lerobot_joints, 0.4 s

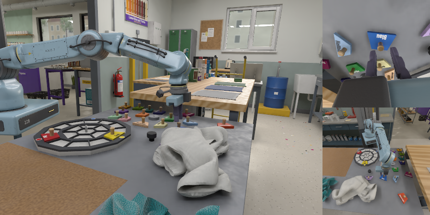R joints 1 72 -11 36 -13 80 -7, 791 -58 55, 8 -3 -100, -40 -92 -1, 29. Torso joints 530. Base. Camera 734 -825 268, -2 97 -23, 100 3 3
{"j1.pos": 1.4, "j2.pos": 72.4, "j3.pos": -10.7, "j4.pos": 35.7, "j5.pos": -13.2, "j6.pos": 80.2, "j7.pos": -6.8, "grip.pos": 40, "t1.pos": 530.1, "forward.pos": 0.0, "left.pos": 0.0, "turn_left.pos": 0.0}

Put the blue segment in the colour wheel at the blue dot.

{"j1.pos": 1.5, "j2.pos": 72.8, "j3.pos": -10.7, "j4.pos": 35.1, "j5.pos": -13.2, "j6.pos": 80.5, "j7.pos": -6.9, "grip.pos": 37, "t1.pos": 530.0, "forward.pos": 0.0, "left.pos": 0.0, "turn_left.pos": 0.0}
